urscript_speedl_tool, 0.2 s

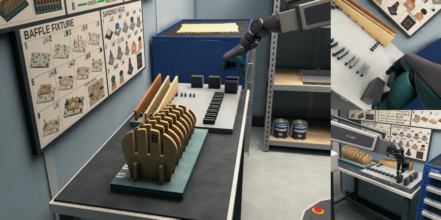R 267 417 1467, 0 100 0, -97 0 26, 41, tips 15 6 122, 15 89 122, 6 36 86, -8 31 78, -18 32 70. Base. Camera 518, -1 36 93, 100 4 0

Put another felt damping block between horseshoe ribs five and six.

speedl(in_tool([0.001, 0.000, 0.010, 0.00, 0.00, 0.00]), a=5)
rq_move(143)
set_thumb([0.000, 0.000, 0.000])
set_index([0.000, 0.000, 0.000])
set_middle([0.000, 0.000, 0.000])
set_ring([0.000, 0.000, 0.000])
set_little([0.000, 0.000, 0.000])
set_base([0.000, 0.000, 0.00])
